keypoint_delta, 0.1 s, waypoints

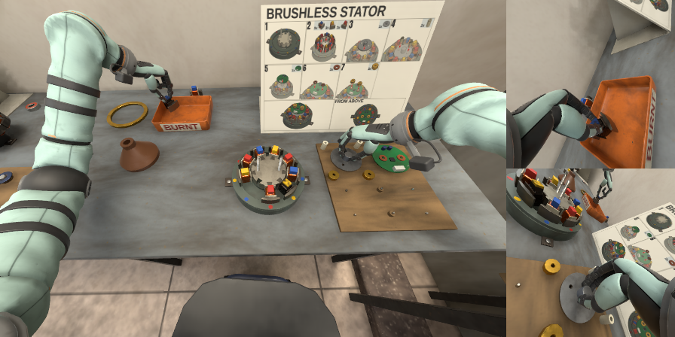R 242 353 267, 0 100 0, -72 0 70, 12, tips 13 27 104, 20 51 105, 5 52 105. L -264 307 455, -1 100 1, -54 1 -84, 1, tips 13 -30 105, 13 -50 105, 5 -38 52. Base. Head 3 41. Camera 1230, -1 84 54, 100 2 0

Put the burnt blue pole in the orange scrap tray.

R500500500493500508510500492t501516495i498491497m500492496 L501508500502500504497500496t501486495i502513495m500501501 B500500500 E501504
